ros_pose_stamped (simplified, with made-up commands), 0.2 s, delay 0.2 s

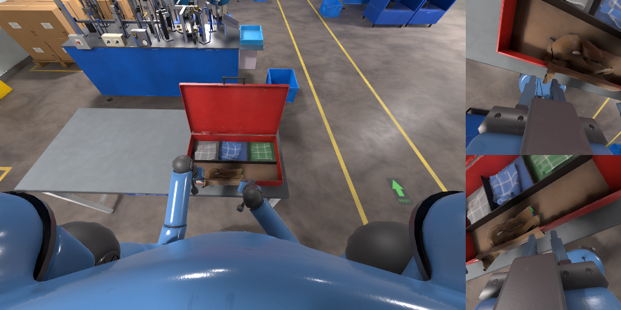R 397 -73 914, 58 2 -81, -25 -95 -20, 31. L 412 175 926, 13 -6 -99, 12 -99 8, 31. Base. Head 0 58. Camera 99 0 1671, 53 0 -85, 0 -100 0
right_pose: {position: {x: 0.3974, y: -0.0726, z: 0.9140}, orientation: {x: -0.940, y: 0.151, z: -0.301, w: 0.058}}
right_gripper: {position: 0.0305}
left_pose: {position: {x: 0.4125, y: 0.1754, z: 0.9256}, orientation: {x: 0.995, y: 0.061, z: 0.065, w: 0.036}}
left_gripper: {position: 0.0308}
base: {forward: 0.0000, left: 0.0000, turn_left: 0.000}
head: {pan: -0.001, tilt: 1.013}

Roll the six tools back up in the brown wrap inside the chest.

right_pose: {position: {x: 0.3850, y: -0.0668, z: 0.8995}, orientation: {x: -0.919, y: 0.105, z: -0.376, w: 0.048}}
right_gripper: {position: 0.0335}
left_pose: {position: {x: 0.4004, y: 0.1649, z: 0.9179}, orientation: {x: 0.997, y: -0.045, z: 0.067, w: 0.010}}
left_gripper: {position: 0.0338}
base: {forward: 0.0001, left: 0.0000, turn_left: 0.000}
